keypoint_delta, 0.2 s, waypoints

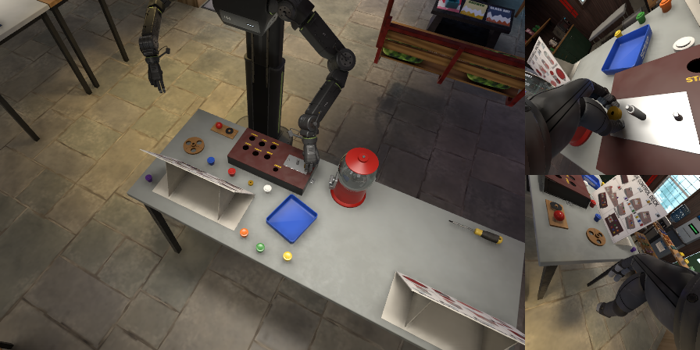R -489 1137 1236, 0 100 0, 21 0 -98, 50, tips 13 8 104, 20 71 106, 5 71 105, -8 34 56, -18 33 50. L 196 1215 819, 1 100 -1, -14 1 99, 20, tips 13 -22 104, 20 -55 105, 6 -56 106, -9 -33 55, -18 -33 50. Base. Camera 2090, 0 84 54, 100 0 0

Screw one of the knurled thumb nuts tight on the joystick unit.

R500500500499500505501500496t500499501i500500500m500500500r500500500l500500500 L502499501510500481482500521t501486496i499506498m499507497r500500498l501499498 B500500500
